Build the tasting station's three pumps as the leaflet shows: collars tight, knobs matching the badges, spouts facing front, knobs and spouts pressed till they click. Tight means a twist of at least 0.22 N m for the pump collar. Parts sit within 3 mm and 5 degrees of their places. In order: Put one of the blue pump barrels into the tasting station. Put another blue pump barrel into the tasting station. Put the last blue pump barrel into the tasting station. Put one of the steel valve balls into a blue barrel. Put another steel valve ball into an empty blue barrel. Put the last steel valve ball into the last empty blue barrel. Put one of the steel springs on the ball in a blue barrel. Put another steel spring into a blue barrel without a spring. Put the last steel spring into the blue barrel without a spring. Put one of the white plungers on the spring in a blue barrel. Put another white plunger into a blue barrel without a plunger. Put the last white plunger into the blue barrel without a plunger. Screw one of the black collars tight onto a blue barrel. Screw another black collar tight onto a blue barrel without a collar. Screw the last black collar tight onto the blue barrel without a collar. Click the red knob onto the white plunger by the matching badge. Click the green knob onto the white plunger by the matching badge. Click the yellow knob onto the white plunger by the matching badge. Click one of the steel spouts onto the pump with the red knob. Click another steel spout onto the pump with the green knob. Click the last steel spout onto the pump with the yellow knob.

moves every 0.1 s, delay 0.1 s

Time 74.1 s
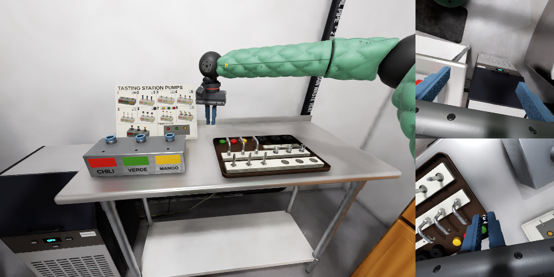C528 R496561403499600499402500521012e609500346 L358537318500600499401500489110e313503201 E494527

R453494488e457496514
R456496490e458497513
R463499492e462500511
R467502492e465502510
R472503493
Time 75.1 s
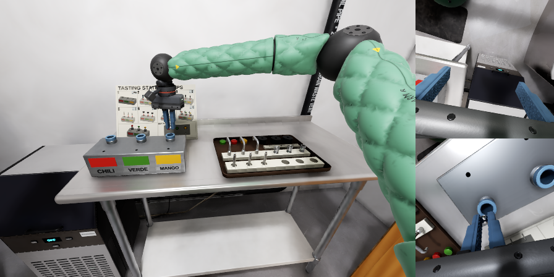C528 R458564395499600499402499521012e578498355 L358536318500600499401500489110e314503201 E494527

R500511498
hold
hold
hold
R501499499
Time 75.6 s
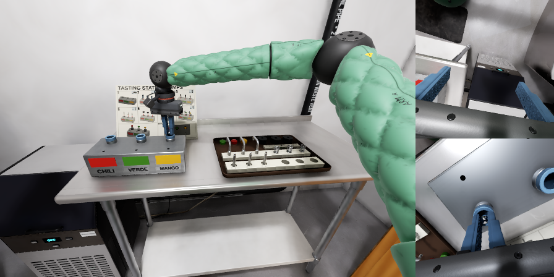C528 R457569395499600499402499521012e577500356 L358536318500600499401500489110e314503201 E494527

hold
R502499499
R502499499
hold
hold
R501498499500500500526
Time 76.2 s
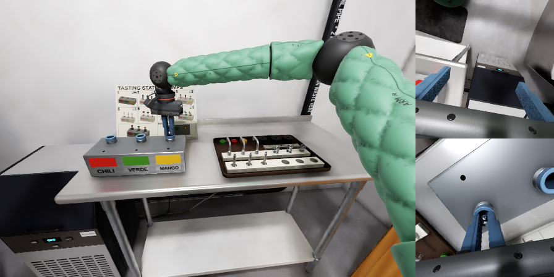C528 R458569395499600499402499521012e577500356 L358536318500600499401500489110e314503201 E494527

hold
hold
R502499499
R502497499
R504490499e495496499
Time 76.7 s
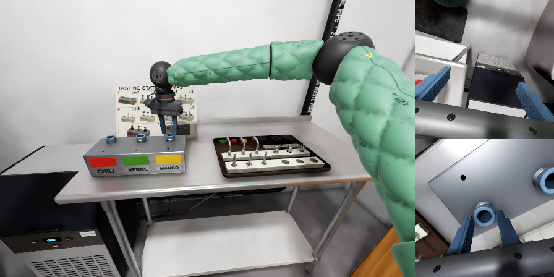C528 R458569395499600499402499521038e577500356 L358536318500600499401500489110e314503201 E494527

R506483499e498494498
R512483499e504497498
R519487500
R527490502
R533492502
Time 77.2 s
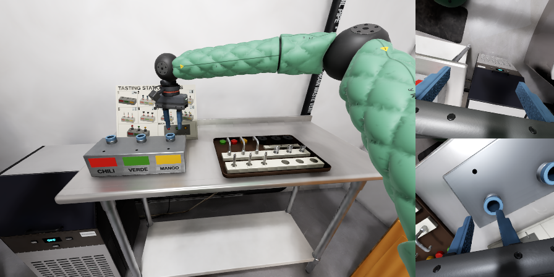C528 R464563395499600499402499521038e582497354 L359537318500600499401500489110e314503201 E494527

R541495502e528503494
R547497502e532504492
R552499503e537507490
R555501503e539509489
R555502504e539512489
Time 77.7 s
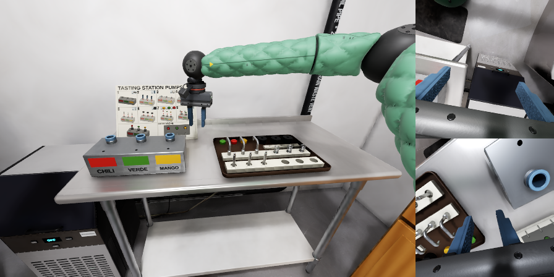C528 R488561397499600499402499521038e602498348 L358536318500600499401500489110e314503201 E494527

R556504505e538513488
R555506504e537513486
R555505502e537513484
R556507501e536515483
R555508502e534516483
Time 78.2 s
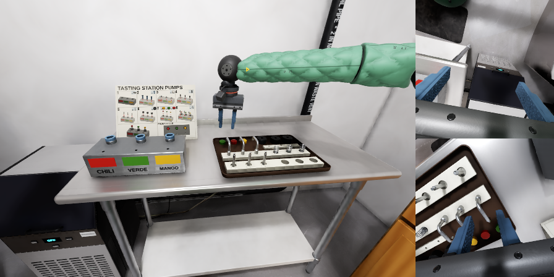C528 R521565400499600499402499521038e630506336 L358536318500600499401500489110e313504201 E494527

R554510502e532517483
R554512502e531517482
R553513503e529517482
R550512503e526517483
R547513502e523517484
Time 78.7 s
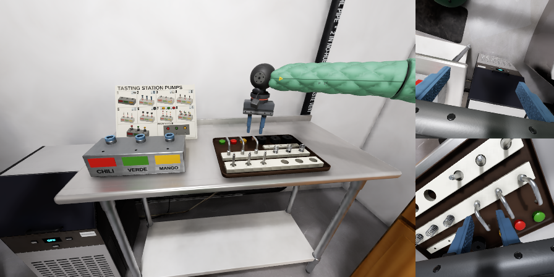C528 R547572402499600499402499521038e645513326 L358536318500600499401500489110e313504201 E494527

R541514501e519515486
R537514501e516514488
R531514502e512512491
R525514501
R518513501
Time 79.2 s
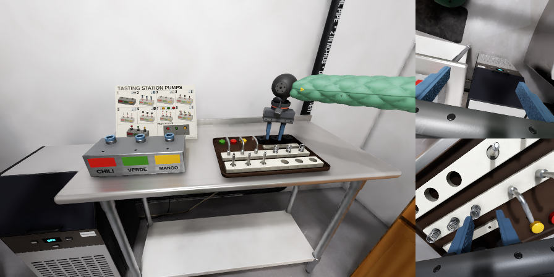C528 R567580403499600499402499521038e657521317 L357536318500600499401500489110e312504201 E494527

R513512501
R508510500
R504506499
hold
hold
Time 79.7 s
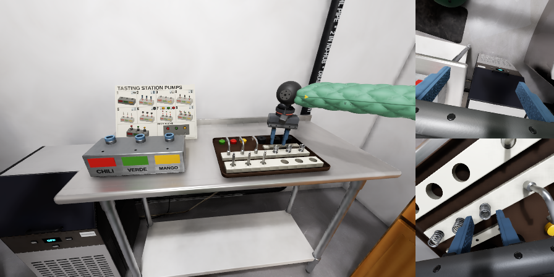C528 R572586404499600499402499521038e660525314 L357536318500600499401500489110e313504201 E494527

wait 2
R501504499
R500510499
R500512499
R501511499
R501508499
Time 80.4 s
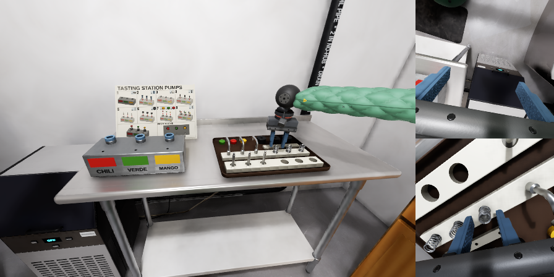C528 R572590404499600499402499521038e661527315 L357536318500600499401500489110e313504201 E494527

R501505499
R501502499
hold
hold
R501499499500500500462
hold
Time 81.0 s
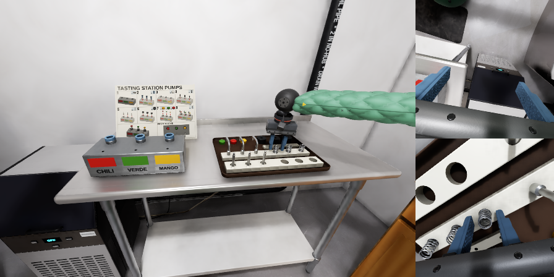C528 R572592404499600499402499521038e661528315 L357536318500600499401500489110e313504201 E494527

hold
hold
hold
hold
R500497499
R500486499e496493503
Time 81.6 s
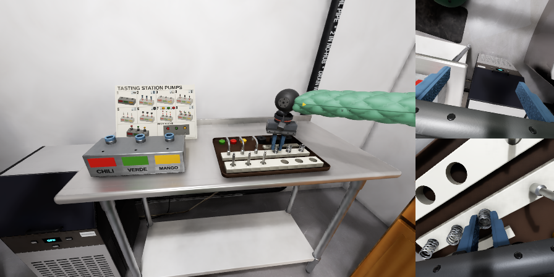C528 R572592404499600499402499521019e661528315 L357536318500600499401500489110e313504201 E494527

R500474499e496488501
R497468499
R493468498
R486472498
R480475498
